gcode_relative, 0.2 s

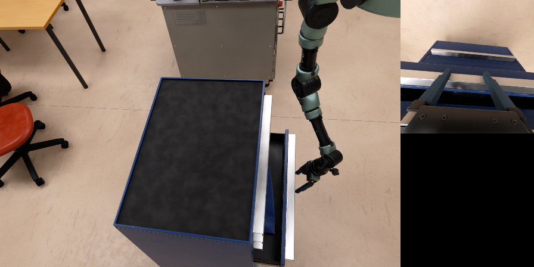R 195 162 636, 30 -30 -91, 71 71 0, 79. Camera 748 535 1971, -23 -53 -82, -81 57 -15

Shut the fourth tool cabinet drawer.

G91 G1 X27.5 Y-27.4 Z-0.6 A-2.6 B-2.2 C0.1 S79.3
